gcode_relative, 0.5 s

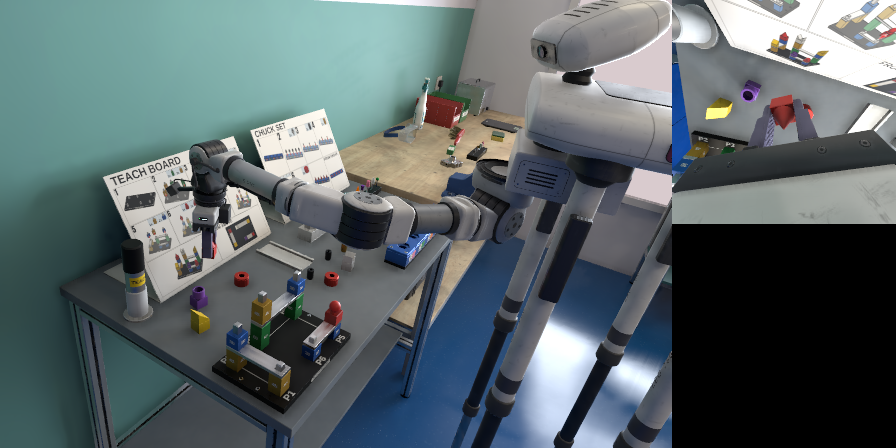R 826 222 994, 1 0 -100, 36 -93 1, 27. Base. Camera 292 1009 1579, 26 -85 -47, -93 -35 12

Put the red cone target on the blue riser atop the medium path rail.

G91 G1 X-84.9 Y85.5 Z29.6 A0.1 B0.1 C26.2 S0.0
